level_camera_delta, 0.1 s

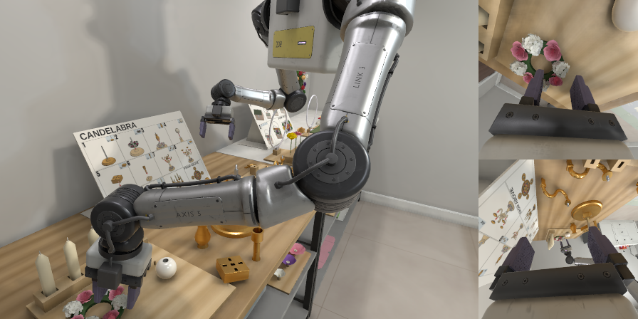R -76 272 1002, -10 82 -56, 98 0 -19, 94. L -212 413 406, -17 98 1, 98 17 -5, 48. Base. Camera 473, 1 34 94, 100 -2 0

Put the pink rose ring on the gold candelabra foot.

R500500500 L499506500 B500500500
